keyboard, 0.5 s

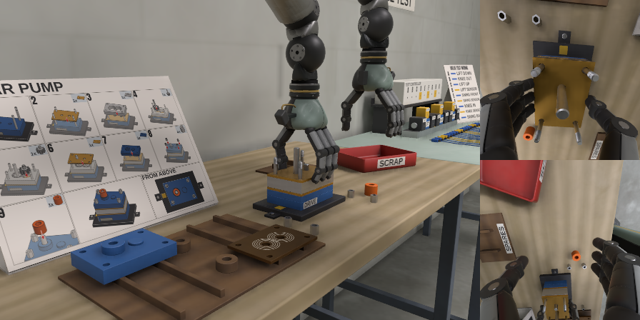R 308 144 1025, 0 100 0, 74 0 -67, 103, tips 0 -61 145, 23 59 147, 0 59 147, -23 59 147. L 127 210 867, 0 100 0, -75 0 66, 78, tips 0 49 145, 23 -46 146, 0 -46 146, -23 -46 146. Base. Camera 287, 0 21 98, 100 1 0

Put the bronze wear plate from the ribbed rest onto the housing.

L> f1 z15 thumb 0 42 6 index 0 -28 2 middle 0 -27 2 ring 0 -27 2
